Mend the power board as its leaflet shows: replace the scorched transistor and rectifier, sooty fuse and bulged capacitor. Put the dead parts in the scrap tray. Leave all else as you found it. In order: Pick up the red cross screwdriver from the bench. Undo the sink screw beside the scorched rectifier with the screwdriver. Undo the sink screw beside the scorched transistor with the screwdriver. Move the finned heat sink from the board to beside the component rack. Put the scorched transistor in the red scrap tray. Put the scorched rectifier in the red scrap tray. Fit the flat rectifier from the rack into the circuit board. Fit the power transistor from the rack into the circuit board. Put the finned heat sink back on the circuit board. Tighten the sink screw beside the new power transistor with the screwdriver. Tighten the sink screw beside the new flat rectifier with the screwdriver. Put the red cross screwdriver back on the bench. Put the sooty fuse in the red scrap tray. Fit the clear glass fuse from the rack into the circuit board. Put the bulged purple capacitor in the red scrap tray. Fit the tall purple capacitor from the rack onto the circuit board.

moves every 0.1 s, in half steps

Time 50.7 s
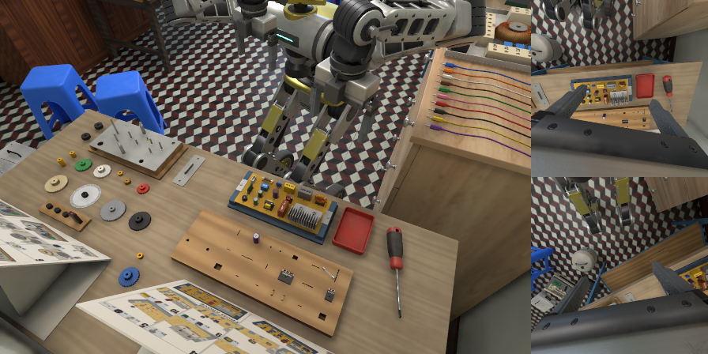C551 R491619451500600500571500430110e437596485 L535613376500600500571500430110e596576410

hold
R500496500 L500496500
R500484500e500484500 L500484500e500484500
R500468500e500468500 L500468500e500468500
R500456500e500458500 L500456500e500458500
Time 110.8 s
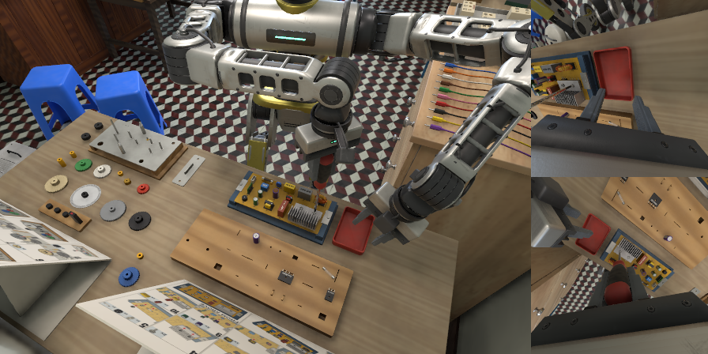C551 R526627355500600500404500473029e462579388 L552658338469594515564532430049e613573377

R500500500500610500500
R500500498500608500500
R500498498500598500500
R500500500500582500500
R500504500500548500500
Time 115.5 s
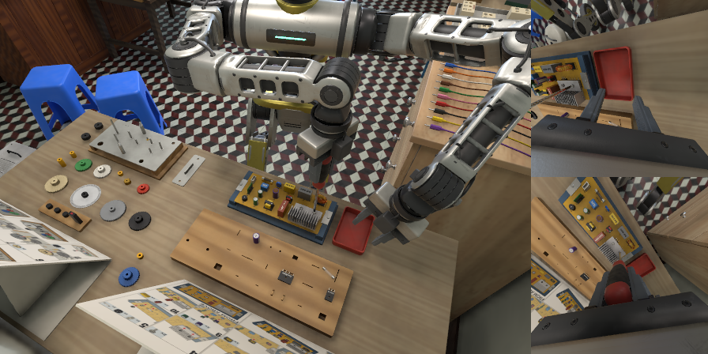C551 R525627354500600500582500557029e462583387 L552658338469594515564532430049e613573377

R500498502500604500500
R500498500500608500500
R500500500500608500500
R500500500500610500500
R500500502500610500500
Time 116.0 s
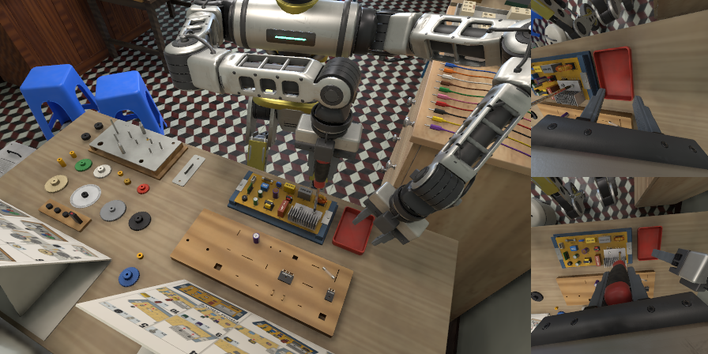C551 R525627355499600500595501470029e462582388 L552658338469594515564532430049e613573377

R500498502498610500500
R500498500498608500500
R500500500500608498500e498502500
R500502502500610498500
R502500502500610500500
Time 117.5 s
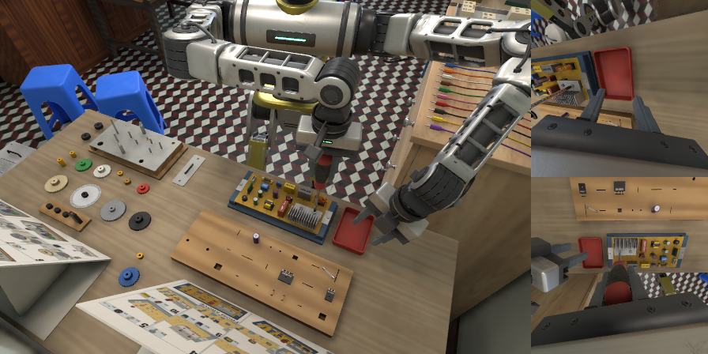C551 R526627355500600500405500532029e462577389 L552658338469594515564532430049e613573377

R500498500500582500500
R500500500500548500500
hold
R500498500500502500500
hold
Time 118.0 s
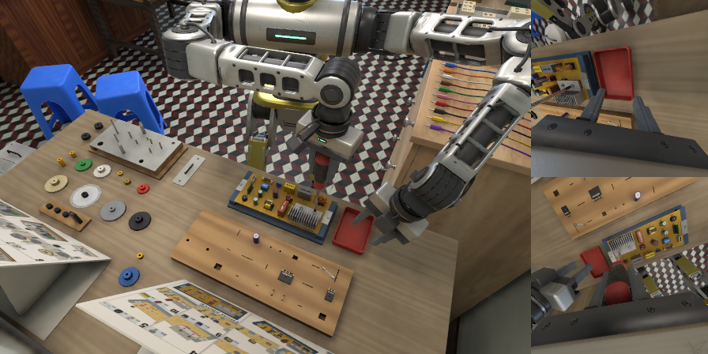C551 R526627355500600500419500559029e462577388 L552658338469594515564532430049e613572376

R500500500
R500504500
R500506500
R500508500
R500508500500496500500
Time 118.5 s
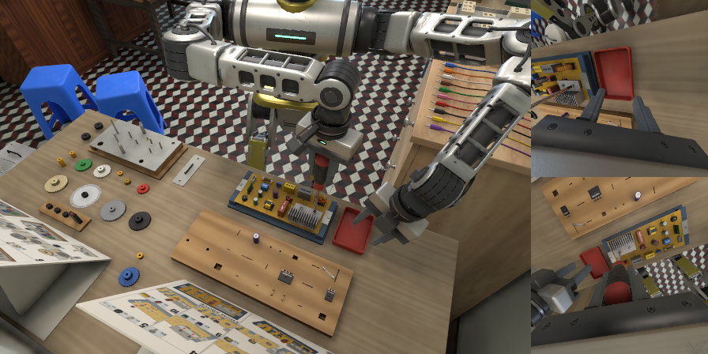C551 R526628355500600500419500559029e462577388 L552658338469594515564532430049e613572376

R500506500500466500500
R500506500500434500500
R500506500502410500500
R500506500502396500500
R500506500500390500500
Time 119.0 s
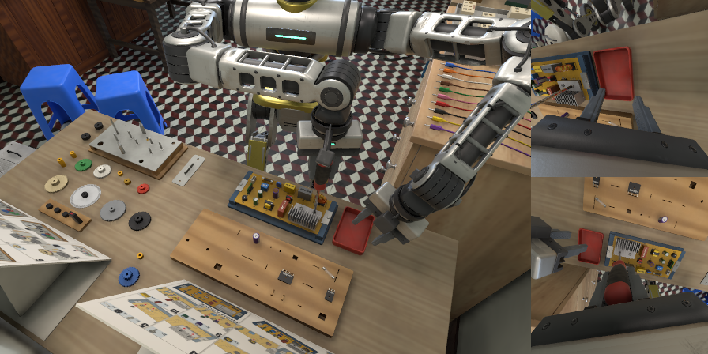C551 R526628355500600500400500490029e462578388 L552658339469594515564532430049e613572376

R500506502500388498500
R500506500500388498500
R500506500500388500500
R502506500500388500500
R502506500500390500500
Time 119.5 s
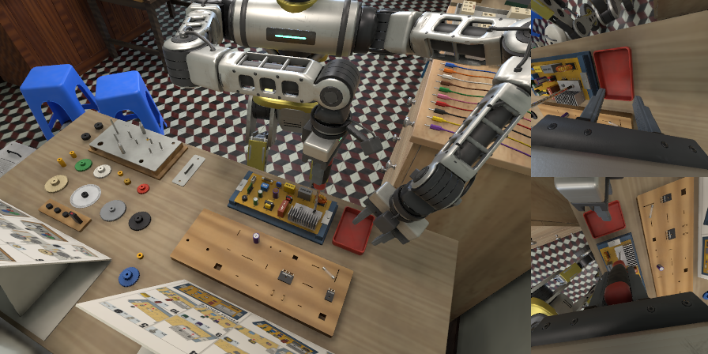C551 R526628355500600500457499410029e462580388 L552658339469594515564532430049e613572376

R500506500502390500500
R500506500502388498500
R500506500500388498500
R500506502500388498500
R500506500502390500500
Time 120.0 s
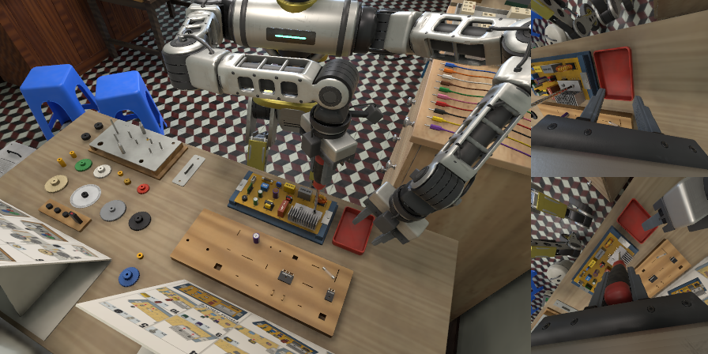C551 R525628355500600499555500416029e462582387 L552658339469594515564532430049e613572376

R502506500502390500500
R502508500502388500500
R500508502500388500500
R500506500502388500500
R500506500502388500500
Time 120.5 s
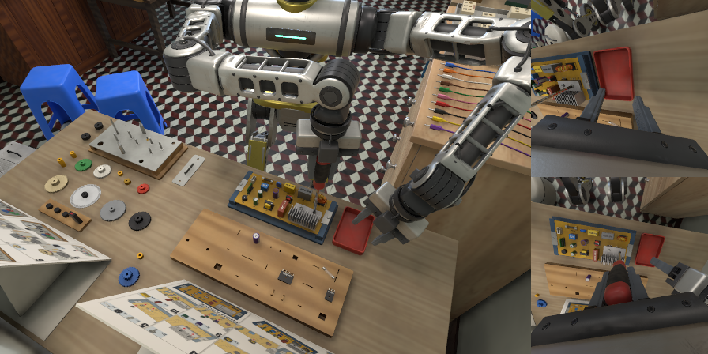C551 R525628354500600500600500503029e462582387 L552658339469594515564532430049e613572376

R500506500502390500500
R500506500502392500500
R500506500502400500500
R502506500502416500500
R500506500500450500500
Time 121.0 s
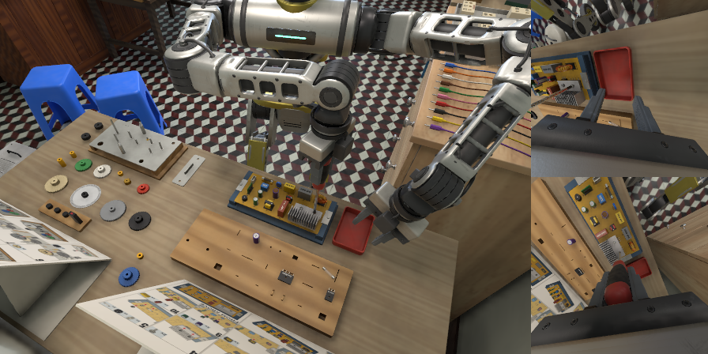C551 R525628354500600500562500578029e462583387 L552658339469594515564532430049e613572376

R500506502500480500500
hold
R500506500
R500506500502500500500
R500502500
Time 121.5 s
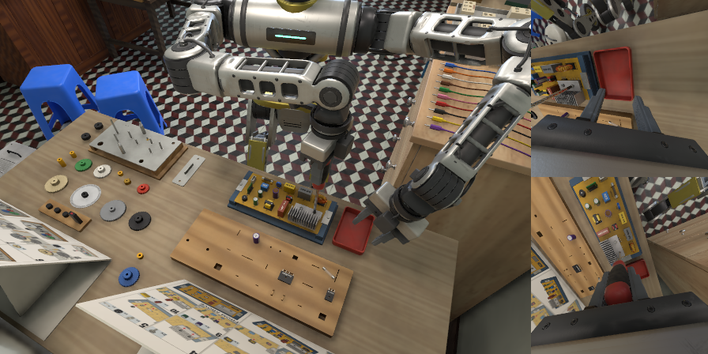C551 R525628354500600500559500581029e462583387 L552658339469594515564532430049e613572376

R500498500
R500496500
R500494500500506500500
R500494500500534500500
R500496500500566500500
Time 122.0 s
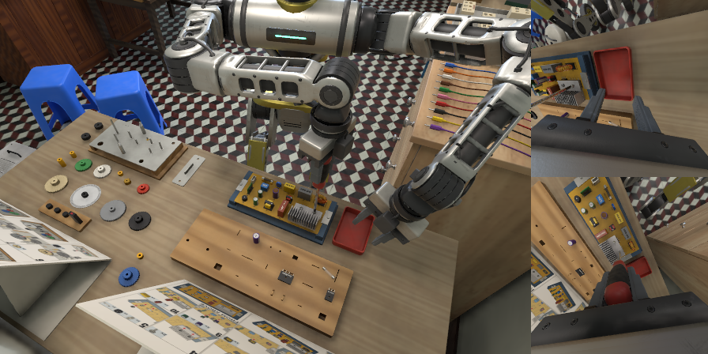C551 R525627354500600500572500569029e462583387 L552658338469594515564532430049e613572376

R500500500500590500500
R500500500500602500500
R500500502500608500500
R500500502500610500500
R500500502500610500500
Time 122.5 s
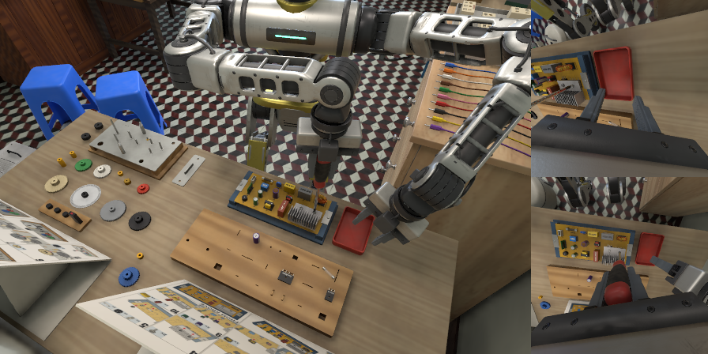C551 R525627355500600500598500479029e462582387 L552658338469594515564532430049e613572376

R500498500500610500500
R500498500500608500500
R500500500500608500500
R500500500500610500500
R500500500500610500500
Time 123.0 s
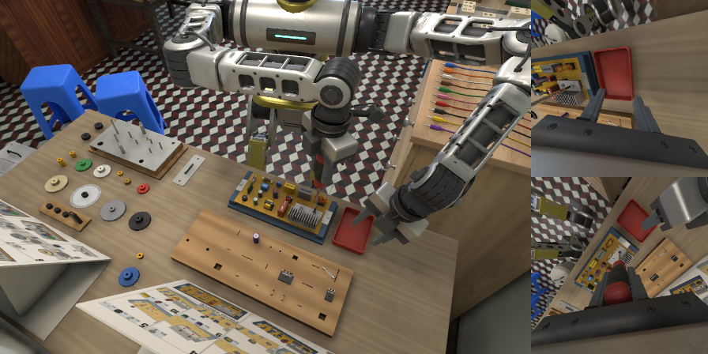C551 R526627355500600501533501406029e462580388 L552658338469594515564532430049e613572376

R500500500498610500500e498502500
R500500500498610500500
R500500502500608500500
R500498502500608500500
R500500500500610500500
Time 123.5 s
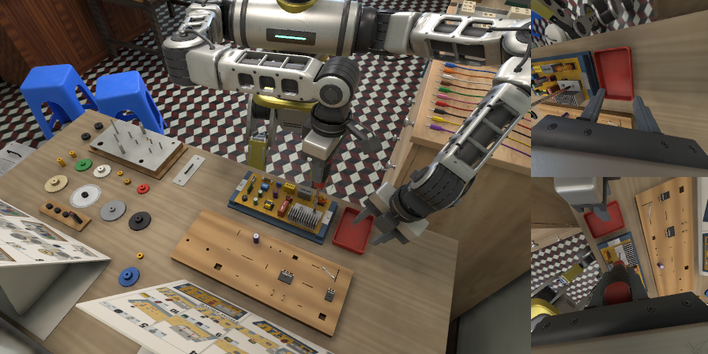C551 R525627355500600500437500422029e462580388 L552658338469594515564532430049e613572376

R500500498500610500500
R502500498500610500500
R502500500500610500500
R500500500500610500500
R500498500500608500500
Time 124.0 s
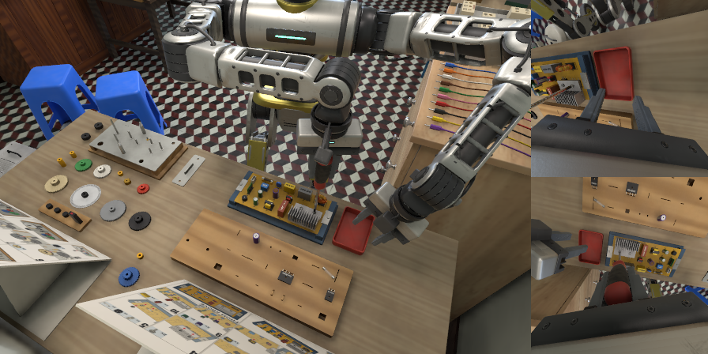C551 R526627355500600500401500514029e462578388 L552658338469594515564532430049e613572376

R500498500500598500500
R500500498500582500500
R500500500500548500500
hold
R500500500500502500500
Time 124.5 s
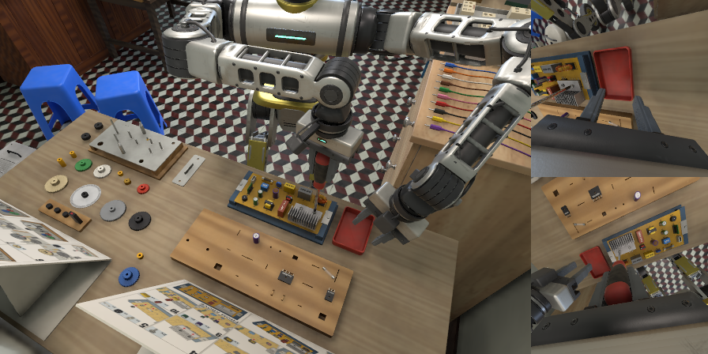C551 R526627355500600500419500559029e462576389 L552658338469594515564532430049e613572376

hold
hold
R500502500
R500506500
R500508500
R502508500500496500500
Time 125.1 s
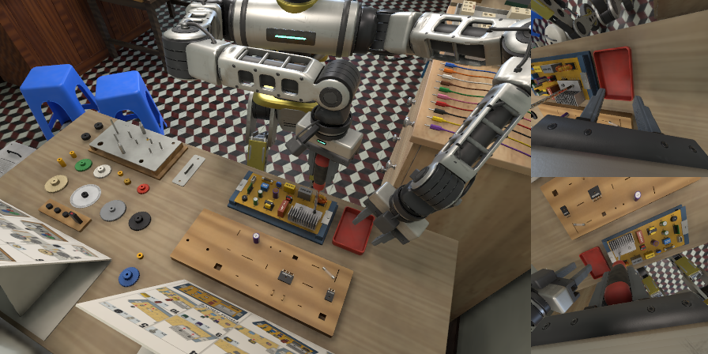C551 R526628354500600500419500559029e462577388 L552658338469594515564532430049e613572376

R502506500500466500500
R502506500500432500500
R500506500500410500500
R500506502500396498500
R500506502500390498500
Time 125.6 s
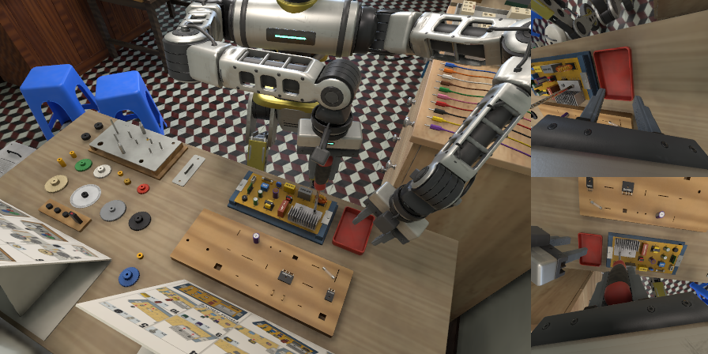C551 R526628355500600500400500500029e462578388 L552658339469594515564532430049e613572376

R500506502500388500500
R500506500500388500500
R498506500502390500500
R498506500502390500500
R498506500500388500500
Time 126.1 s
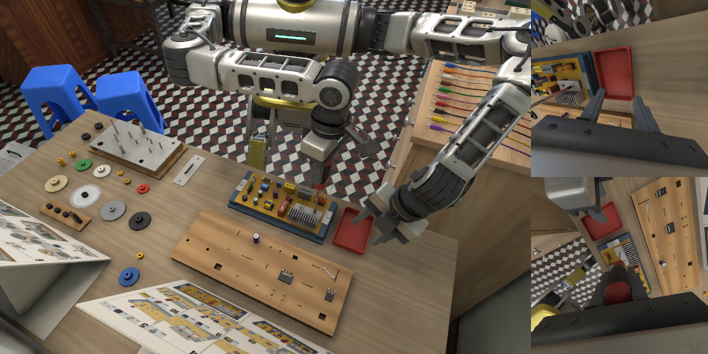C551 R525628355500600500448500415029e462580388 L552658339469594515564532430049e613572376

R498506500500388500500
R500506500500390500500
R500506500500390500500
R500506500500388500500
R500506500502388500500
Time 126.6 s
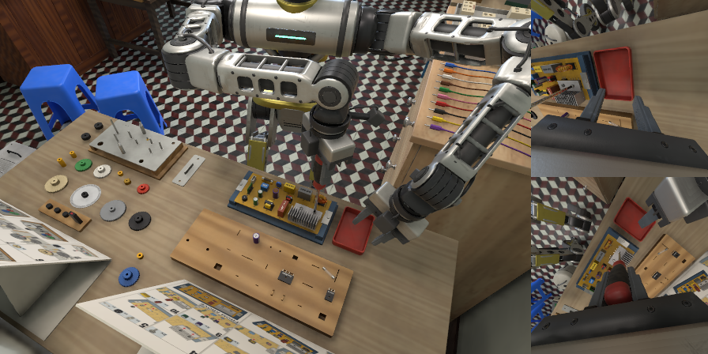C551 R525628355500600500546499411029e461581388 L552658339469594515564532430049e613572376

R502506500502388500500
R502506500500388500500
R500506500500390500500
R500506500500390500500
R500506500502388500500
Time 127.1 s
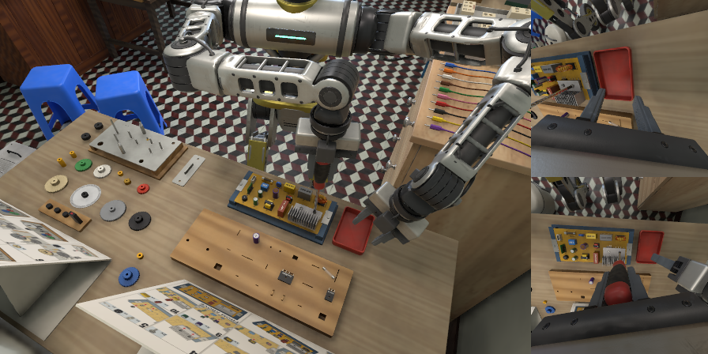C551 R525628355500600500600500493029e462582387 L552658339469594515564532430049e613572376

R500506500502388500500
R502506500500390500500
R502506500500400500500
R500506500500416500500
R500506500500450500500
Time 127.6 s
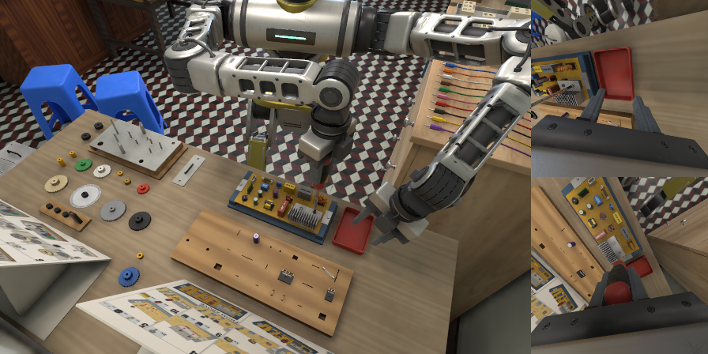C551 R525628354500600500565500576029e462583387 L552658339469594515564532430049e613572376

hold
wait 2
R500504500
R500500500
R500496500
R500492498
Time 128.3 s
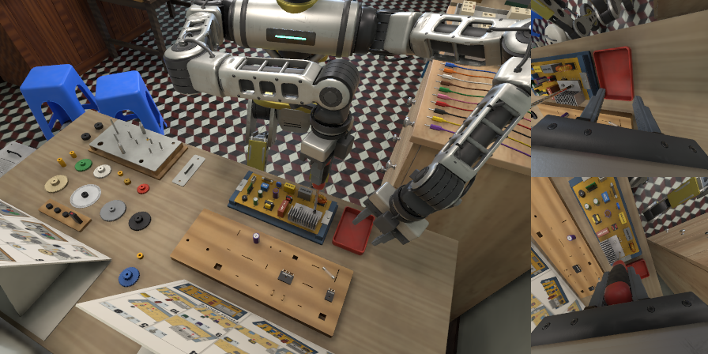C551 R525627354500600500560500580029e462583387 L552658338469594515564532430049e613572376

R500490500
R500490500
R500492500
R500494500
R500496500
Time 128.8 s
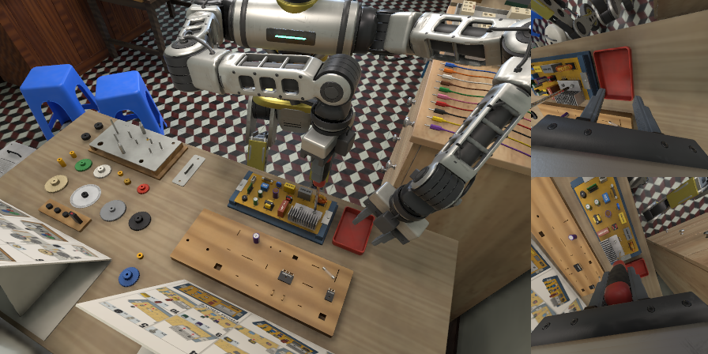C551 R526625354500600500559500580029e462582387 L552658338469594515564532430049e613572376

hold
hold
R492500503500514500500
R483500506500530500500
R475500511502536500500
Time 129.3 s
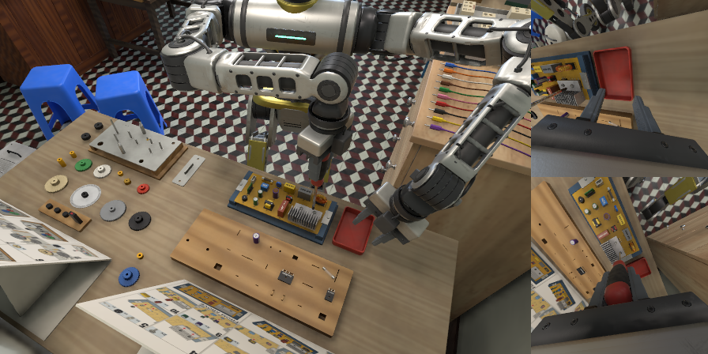C551 R524625355500600499565500576029e460582387 L552658338469594515564532430049e613572376

R470500515502538500500
R473500513500538500500
R479500510500540500500
R487500507500554500500
R496500502500572500500
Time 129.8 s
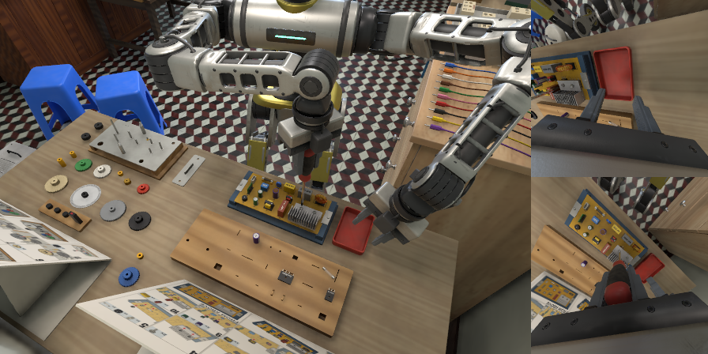C551 R518625358500600500591500541029e453582388 L552658338469594515564532430049e613572376

R500498500500590500500
R500498500500602500500
R500498502500606500500
R500498502500608500500
R500500500500608500500
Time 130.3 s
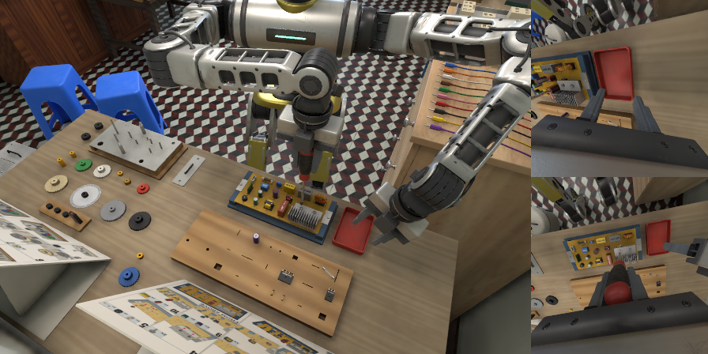C551 R518625358500600500587500451029e453580388 L552658338469594515564532430049e613572376

R500500500500608500500
R500500500500608498500
R500500502500608500500
R500500502500608500500
R502500500500608500500
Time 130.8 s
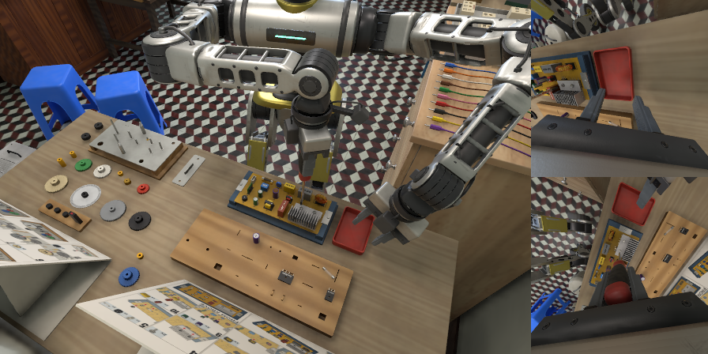C551 R518625358500600500505500400029e453578389 L552658338469594515564532430049e613572376

R502500500500608500500
R502498500500608500500
R502498500500608500500
R500500500500608500500
R500500500500608500500
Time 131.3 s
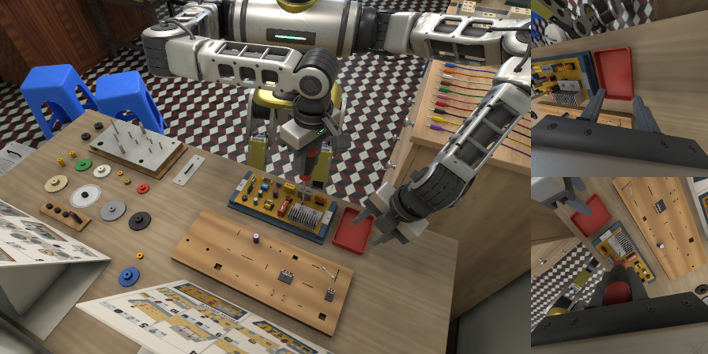C551 R518625358500600500418500443029e453576389 L552658338469594515564532430049e613572376

R500500500500608500500
R500500498500608500500
R500498498500608500500
R500498500500608500500
R500498500500608500500
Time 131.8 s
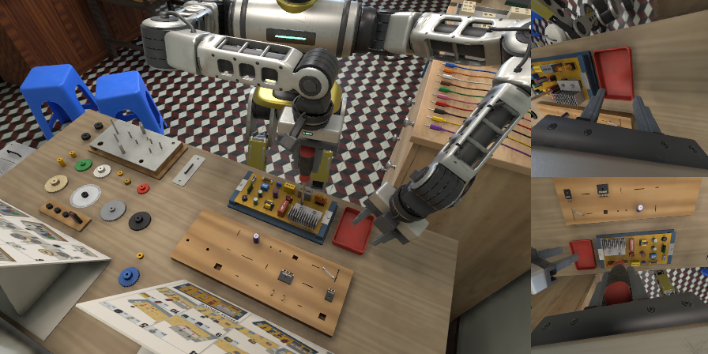C551 R518625358500600500408500539029e453572390 L552658338469594515564532430049e613572376

R500500500500608500500
R500500498500606500500
R500500500500598500500
R498500500502584500500
R498504500502564500500
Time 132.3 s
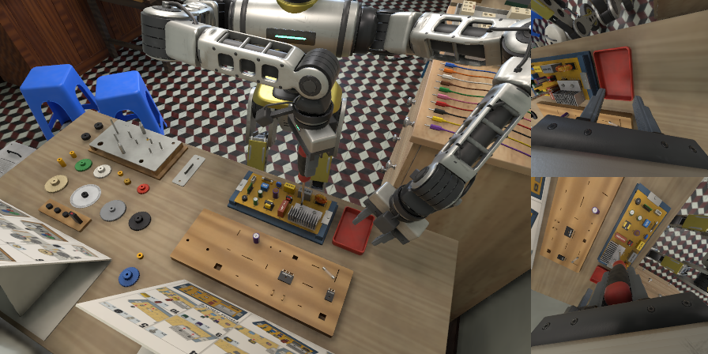C551 R518625358500600500476500597029e454568391 L552658338469594515564532430049e613572376

R500510500500546500500
R500512502500538500500
R498510502500534500500
R498506500500522500500
hold
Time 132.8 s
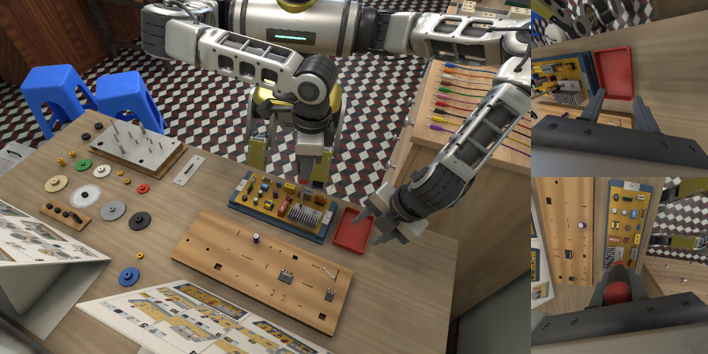C551 R518628358500600500510500599029e454568391 L552658338469594515564532430049e613572376

hold
hold
R502500498
R502502498
R500504498
R500506500
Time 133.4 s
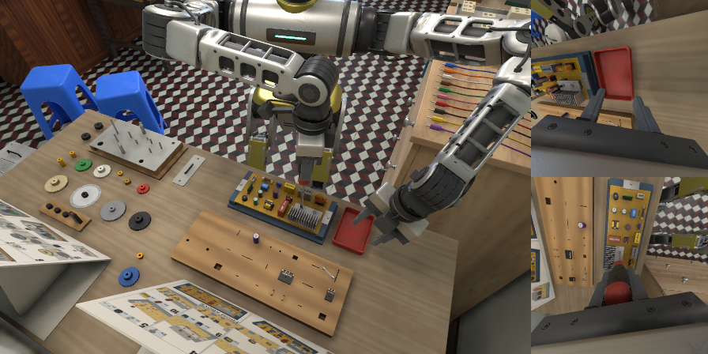C551 R518628358500600500511500599029e454568391 L552658338469594515564532430049e613572376

R500506500
R500506500500496500500
R500508500500468500500
R500508500500436500500
R502508500500412500500
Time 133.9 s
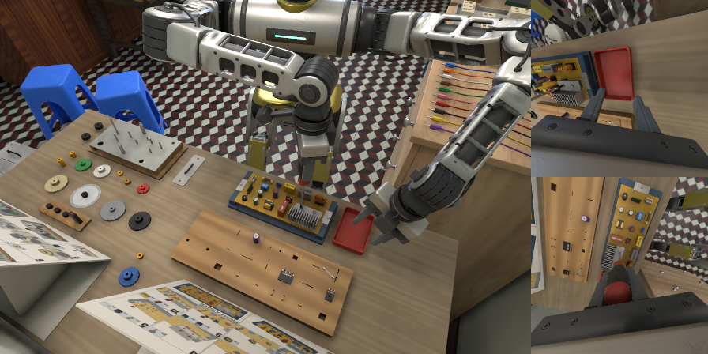C551 R518628358500600500487500599029e454569391 L552658339469594515564532430049e613572376

R502506500500400500500
R500508500500394500500
R500508502500392498500
R500508502500392498500
R500506502500394500500
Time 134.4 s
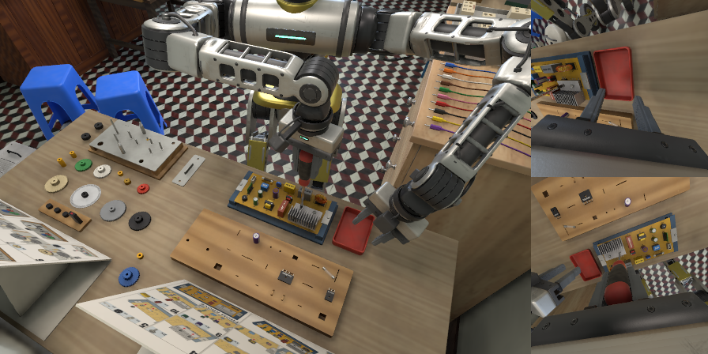C551 R518628358500600500411500546029e453573390 L552658339469594515564532430049e613572376

R500506500500394500500
R500506500500392500500
R500506500500392498500
R500506500500394498500
R500506500500394500500
